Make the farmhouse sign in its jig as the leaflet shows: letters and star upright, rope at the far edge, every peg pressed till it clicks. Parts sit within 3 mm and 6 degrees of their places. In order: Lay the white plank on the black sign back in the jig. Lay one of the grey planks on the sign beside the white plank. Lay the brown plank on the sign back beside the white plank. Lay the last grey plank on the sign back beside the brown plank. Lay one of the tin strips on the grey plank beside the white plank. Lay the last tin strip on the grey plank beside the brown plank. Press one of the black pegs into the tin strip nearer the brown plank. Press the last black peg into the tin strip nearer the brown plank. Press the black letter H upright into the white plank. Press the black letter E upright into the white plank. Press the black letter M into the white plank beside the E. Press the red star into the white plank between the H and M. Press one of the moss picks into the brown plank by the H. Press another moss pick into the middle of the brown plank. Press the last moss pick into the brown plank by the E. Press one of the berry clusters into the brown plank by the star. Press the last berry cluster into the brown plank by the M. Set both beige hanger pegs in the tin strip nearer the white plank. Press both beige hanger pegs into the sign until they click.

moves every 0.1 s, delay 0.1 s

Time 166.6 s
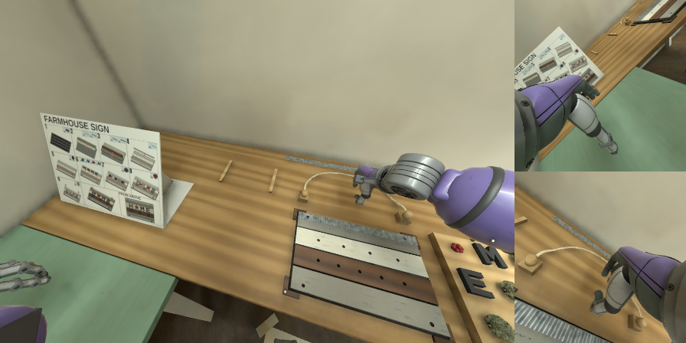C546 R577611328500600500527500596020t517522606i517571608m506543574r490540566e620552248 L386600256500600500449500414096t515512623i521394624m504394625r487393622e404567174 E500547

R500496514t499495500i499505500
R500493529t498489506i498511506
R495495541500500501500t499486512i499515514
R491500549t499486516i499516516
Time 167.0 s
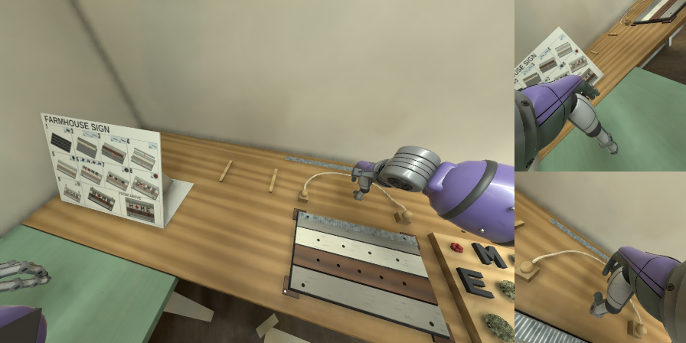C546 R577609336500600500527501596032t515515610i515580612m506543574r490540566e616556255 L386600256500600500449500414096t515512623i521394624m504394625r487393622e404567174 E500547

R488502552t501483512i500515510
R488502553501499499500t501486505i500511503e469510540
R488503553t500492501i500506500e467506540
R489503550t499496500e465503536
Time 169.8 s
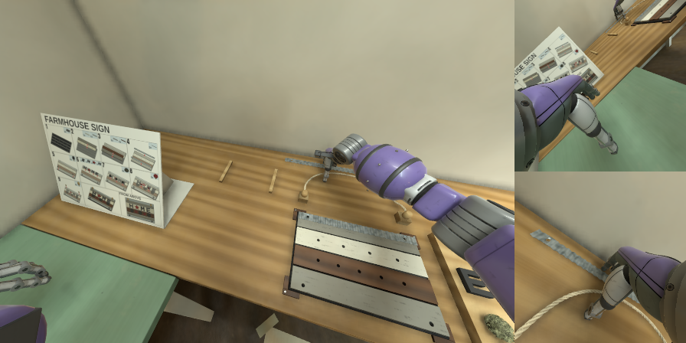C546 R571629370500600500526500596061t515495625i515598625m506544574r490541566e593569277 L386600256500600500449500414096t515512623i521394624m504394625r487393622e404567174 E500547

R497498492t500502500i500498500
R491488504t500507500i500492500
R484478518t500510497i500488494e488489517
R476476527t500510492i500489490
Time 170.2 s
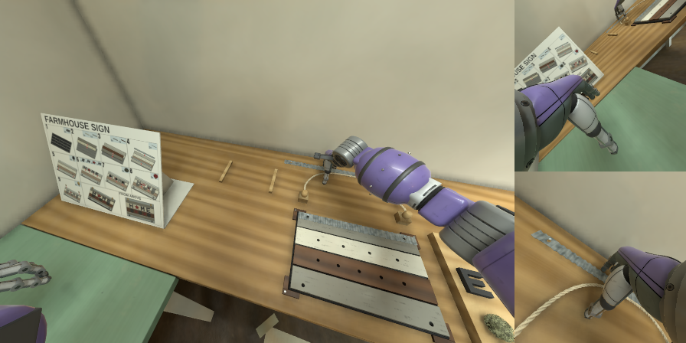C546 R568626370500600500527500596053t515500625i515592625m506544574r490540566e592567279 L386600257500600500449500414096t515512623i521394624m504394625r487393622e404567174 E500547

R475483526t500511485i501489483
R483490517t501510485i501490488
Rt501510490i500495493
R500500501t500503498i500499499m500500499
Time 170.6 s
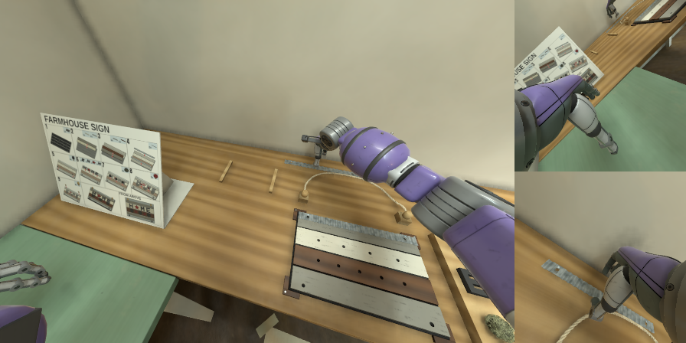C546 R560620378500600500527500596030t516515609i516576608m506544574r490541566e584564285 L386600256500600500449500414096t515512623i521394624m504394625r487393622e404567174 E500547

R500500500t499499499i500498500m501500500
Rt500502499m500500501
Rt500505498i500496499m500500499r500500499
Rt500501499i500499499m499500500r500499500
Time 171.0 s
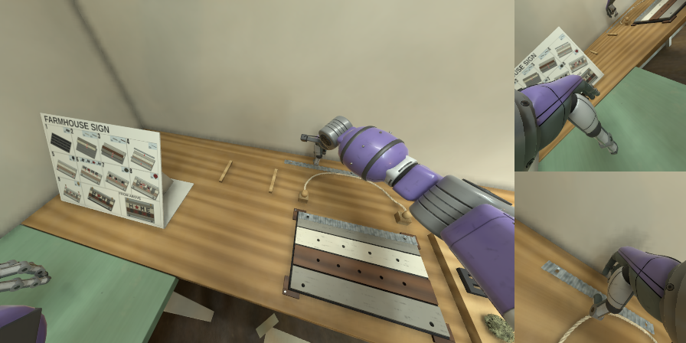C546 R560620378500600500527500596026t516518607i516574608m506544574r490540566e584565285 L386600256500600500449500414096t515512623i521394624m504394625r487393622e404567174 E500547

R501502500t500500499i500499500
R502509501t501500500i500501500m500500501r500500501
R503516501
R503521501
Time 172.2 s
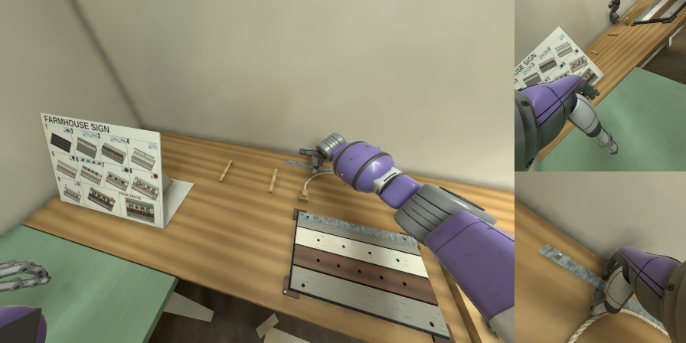C546 R561634379500600500526500596024t517520606i517573607m506544575r490540567e579570285 L386600256500600500449500414096t515512623i521394624m504394625r487393622e404567174 E500547

Rt500503500i500498501
Rt500505500i500496501
Ri500496501
Rt500503500i500495500
Rt500502500i500495500
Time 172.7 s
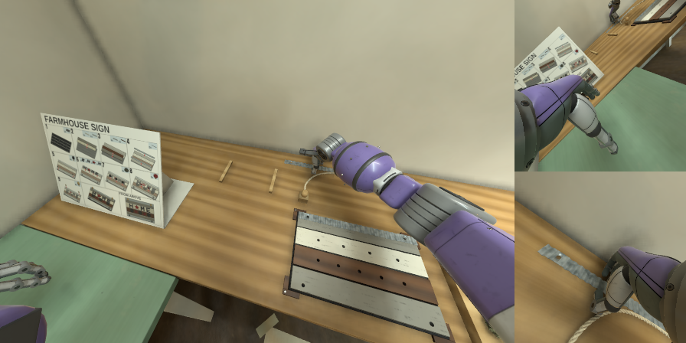C546 R561634379500600500527500596017t517525606i517570607m506544575r490540567e579570285 L386600256500600500449500414096t515512623i521394624m504394625r487393622e404567174 E500547

Ri500495500
Rt500502500i500496500
Rt501503500i501496501
Rt501503500i501496501
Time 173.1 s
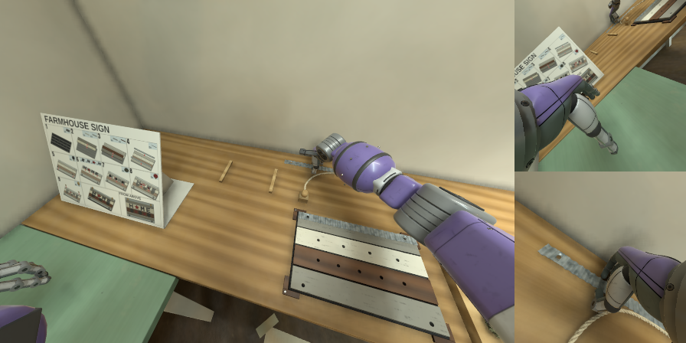C546 R561634379500600500527500596012t517527606i518565607m506544574r490540567e579570285 L386600256500600500449500414096t515512623i521394624m504394625r487393622e404567174 E500547

Rt500503500i500496500
Rt500502499i500498499m500500499r500500499
Rt500503498i500497498m500500497r500500497
Rt501504498i501495498
Rm500500497r500500497
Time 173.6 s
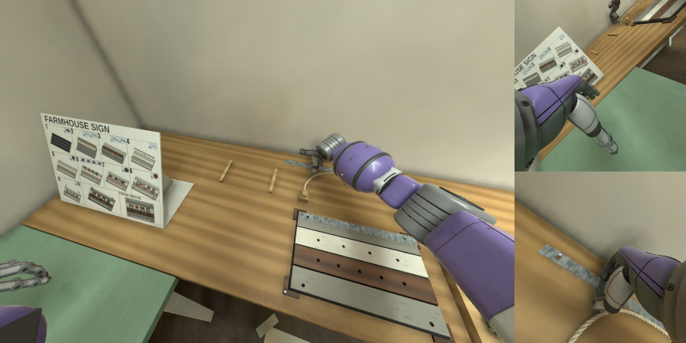C546 R561634379500600500526500596010t517529606i518564608m506544572r490540565e579570285 L386600256500600500449500414096t515512623i521394624m504394625r487393622e404567174 E500547

Rt500505498i501493498m500500497r500500497
hold
R500501500t500506498i501492497m500500497r500501498
R500498500
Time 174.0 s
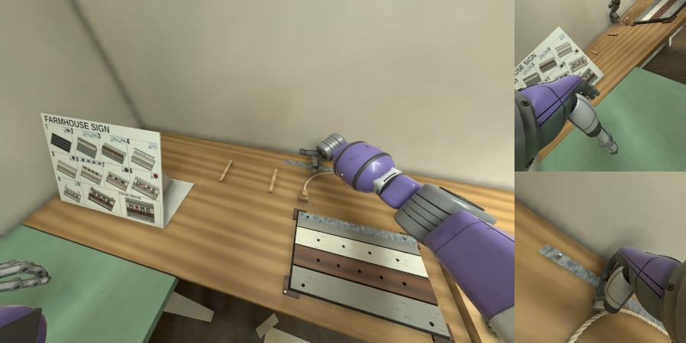C546 R561634379500600500526500596010t517529607i518564608m506544569r490540561e579570285 L386600256500600500449500414096t515512623i521394624m504394625r487393622e404567174 E500547

R500494500t501507497i502491496m500500497r500501498
R500490501t501508496r500501497
R500489500t501509495i502490495m500501498
R500487500
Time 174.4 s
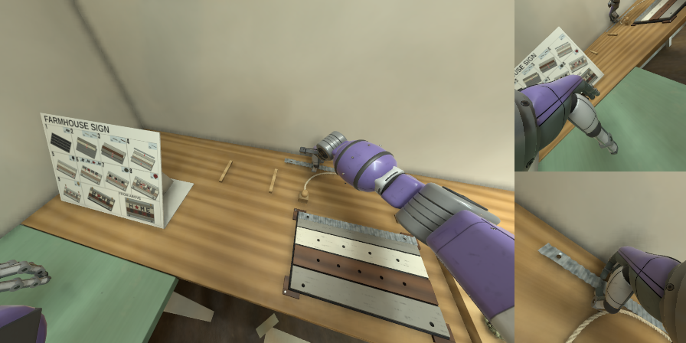C546 R561631379500600500526500596010t518529607i518563608m506544566r490542558e580569285 L386600256500600500449500414096t515512623i521394624m504394625r487393622e404567174 E500547

R501483500500499500500m500501498r500501498
R500475500500498500500e511488501
R500469498500497500500
R497462491500496500500
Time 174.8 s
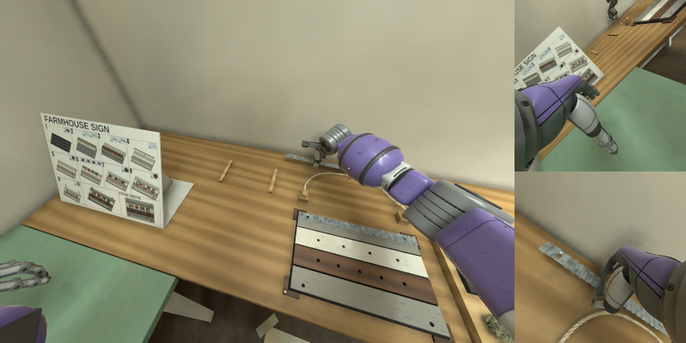C546 R561622379500600500525500597010t518529607i518563608m506545564r490543556e585564285 L386600256500600500449500414096t515512623i521394624m504394625r487393622e404567174 E500547

R493461481500496500500
R488473467499495500500
R484488454499495500500
R482499448499495500500e526503476
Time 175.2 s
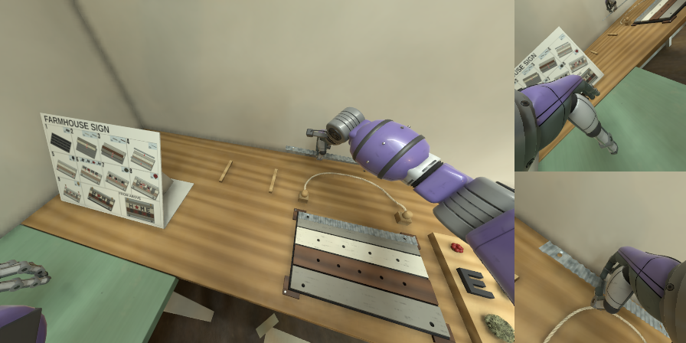C546 R558609368500600501518499598010t518529607i518563608m506545564r490543556e595563278 L386600256500600500449500414096t515512623i521394624m504394625r487393622e404567174 E500547

R482502447499495500500e523502476
R482503447499495501500e520502478
R481503447499495501500
R481503447499495500500
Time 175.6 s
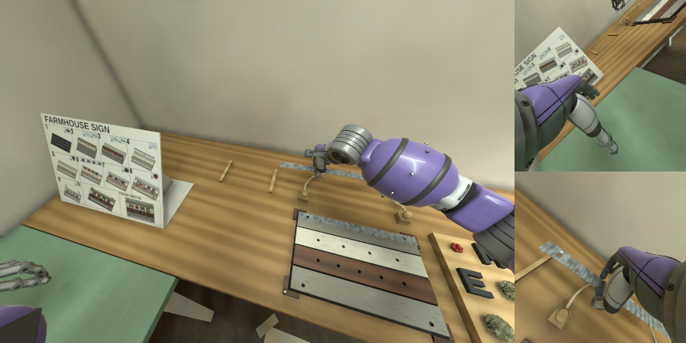C546 R550609346500600501511499599010t518529607i518563608m506545564r490543556e604564269 L386600256500600500449500414096t515512623i521394624m504394625r487393622e404567174 E500547

R482502447499495500500
R482503447499495500500
R482504449499495500500e507502487
R484503455499496500500
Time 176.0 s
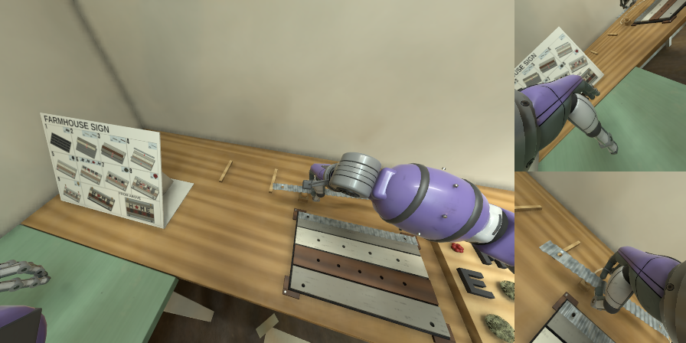C546 R542610324500600501504499600010t518529607i518563608m506545564r490543556e609565261 L386599256500600500449500414096t515512623i521394624m504394625r487393622e404567174 E500547

R487502465499497500500
R492501479
hold
R500501500
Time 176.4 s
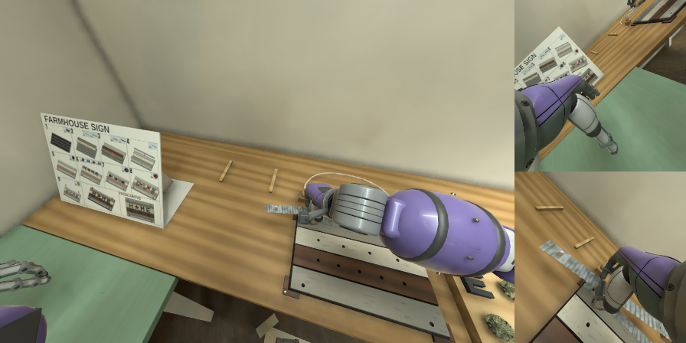C546 R538611312500600501500499600010t518529607i518563608m506545564r490543556e609567260 L386600256500600500449500414096t515512623i521394624m504394625r487393622e404567174 E500547

hold
B499500499
B491502491
B477505477
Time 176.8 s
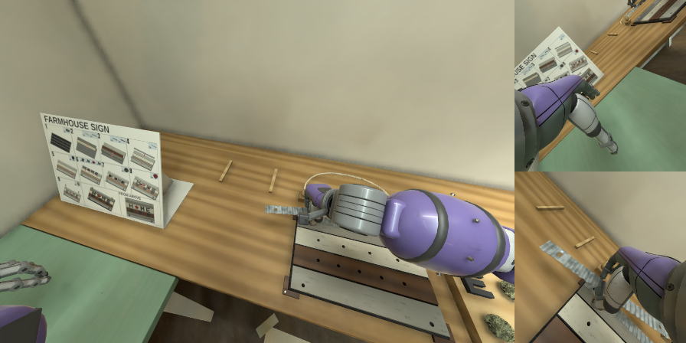C546 R538611311500600500500500600010t518529607i518563608m506545564r490543556e609567258 L386600256500600500449500414096t515512623i521394624m504394625r487393622e403567174 E500547

B462508460
B452510449
B446512443
B446512443
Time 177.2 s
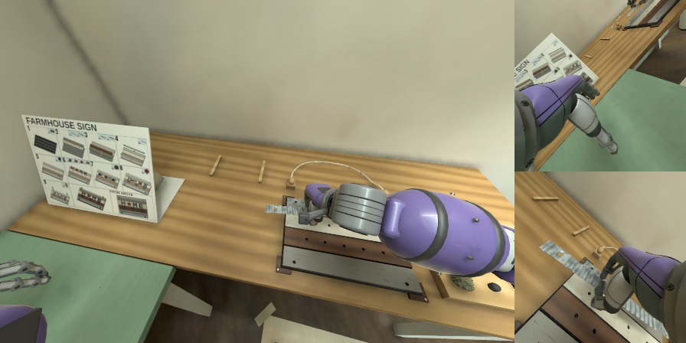C546 R538611312500600500500500600010t518529607i518563608m506545564r490543556e609567254 L386600256500600500449500414096t515512623i521394624m504394625r487393622e402567173 E500547

B454510451
Rt499509496m500500499 B464508461
B480505478
hold
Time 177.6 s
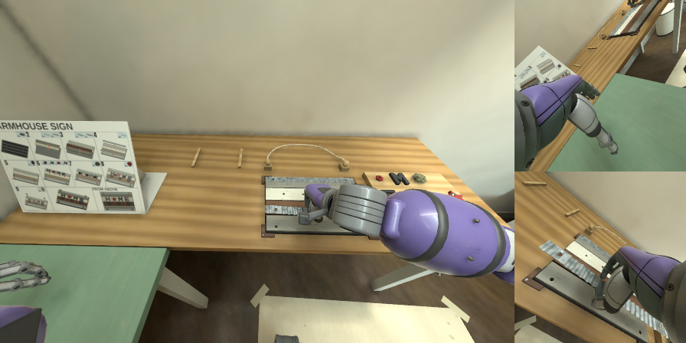C546 R538611312500600501500499600010t518529607i518563608m506545563r490543556e609567260 L386600257500600500449500414096t515512623i521394624m504394625r487393622e404567175 E500547

hold
hold
hold
hold
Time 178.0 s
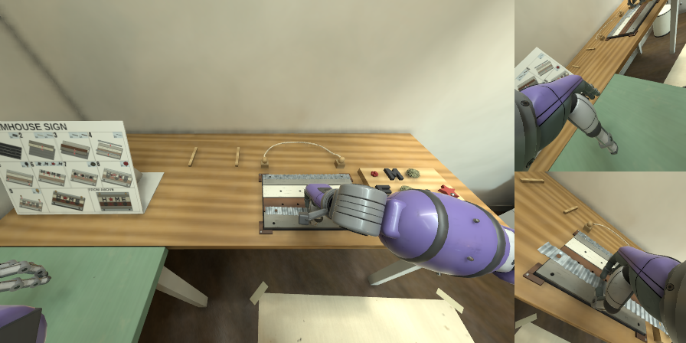C546 R538611311500600500500500600010t517529607i518563608m506545563r490543556e609567259 L386600256500600500449500414096t515512623i521394624m504394625r487393622e404567174 E500547

hold
hold
R500512501
R500524501
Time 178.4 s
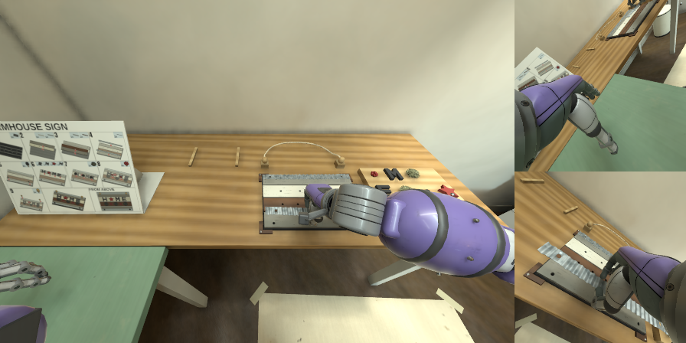C546 R538611312500600500500500600010t517529607i518563608m506545563r490543556e609567259 L386600256500600500449500414096t515512623i521394624m504394625r487393622e404567174 E500547

R500530501500499500500
R500529502
R500523502
R499518500
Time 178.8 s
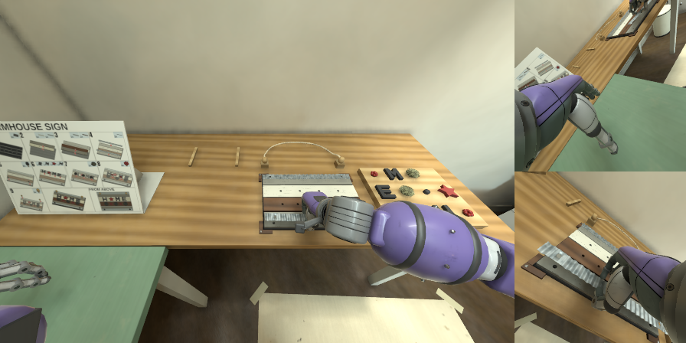C546 R538624312500600500499500600010t517529607i518563608m506545563r490543556e607572257 L386600256500600500449500414096t515512623i521394624m504394625r487393622e404567174 E500547

R500513500
R500511500
hold
R500502500
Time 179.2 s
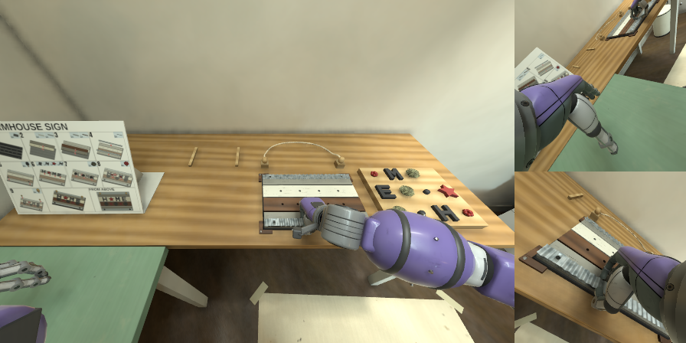C546 R538629313500600500499500600010t517529607i518563608m506545563r490543556e607573256 L386600256500600500449500414096t515512623i521394624m504394625r487393622e404567174 E500547

hold
hold
R500499500
R500498500
R500498500500501500500
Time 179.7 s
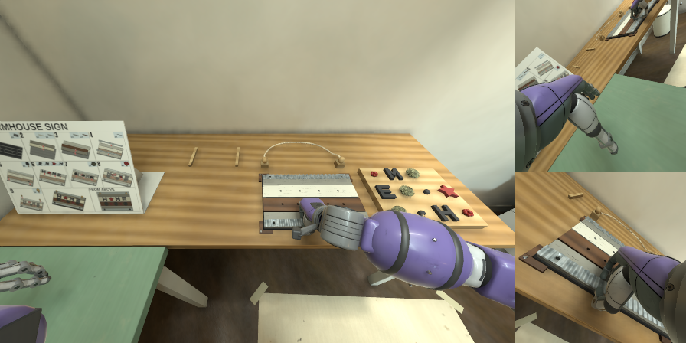C546 R538629312500600500499500600010t517529607i518563608m506545563r490543556e607573256 L386600256500600500449500414096t515512623i521394624m504394625r487393622e404567174 E500547

R499499499500502500500
R499501499
R500502500
R500502500
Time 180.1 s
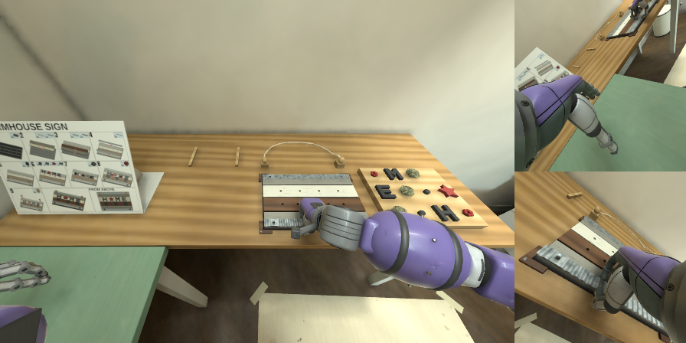C546 R538629312500600500501500600010t517529607i518563608m506545563r490543556e606574256 L386600256500600500449500414096t515512623i521394624m504394625r487393622e404567174 E500547

hold
hold
Rt500505498i500494497
Rt500500501i500499500
Rt500499500i500501500
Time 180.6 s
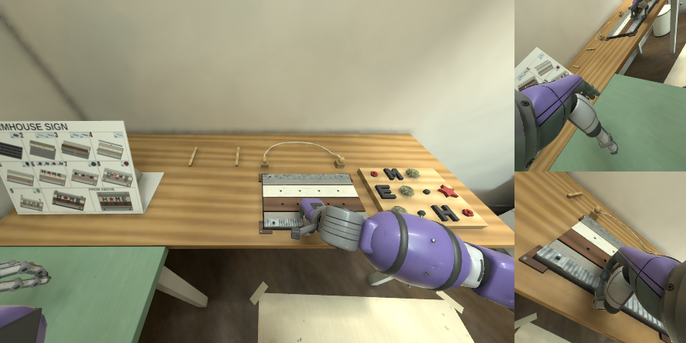C546 R538629312500600500501500600010t517529607i518564608m506545563r490543556e606574256 L386600256500600500449500414096t515512623i521394624m504394625r487393622e404567174 E500547

Rt500498500i500502500
Rt500497501i500503500
Rt500496500i500503500
Rt500494500i500507499m500499504r500499504
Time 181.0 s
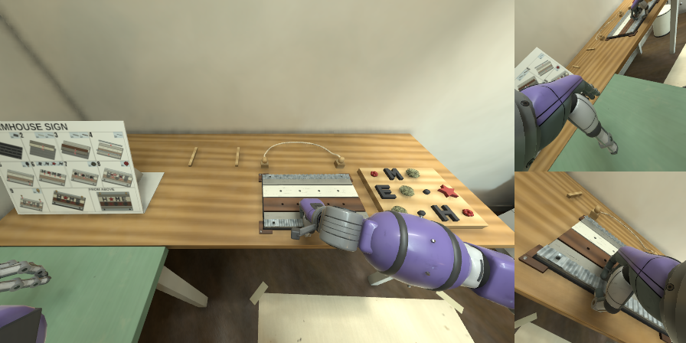C546 R538629312500600500501500600015t517526608i518566608m506545563r490543556e606574256 L386600256500600500449500414096t515512623i521394624m504394625r487393622e404567174 E500547

Rt500496499i499506499m500499506r500498506
Rm500500506r500497507
Ri499501500m500500506r500499505
Rm500500505r500500504
